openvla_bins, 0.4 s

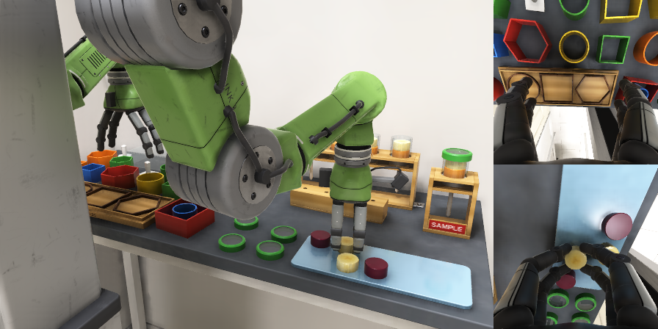R 180 138 714, 2 95 31, -25 31 -92, 10, tips 18 -13 146, 18 14 146, -18 14 145, -18 -15 146. L -277 -41 942, 2 95 31, 90 12 -43, 126, tips 18 74 147, 18 -74 147, -18 -74 147, -18 74 147. Base. Camera 387, -2 -95 -31

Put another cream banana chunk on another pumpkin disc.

129 93 126 128 130 129 0 128 128 128 128 128 128 128 128 128 128 128 128 128 128 128 128 128 128 255 128 128 128 128 128 128 128 128 128 128 128 128 128 128 128
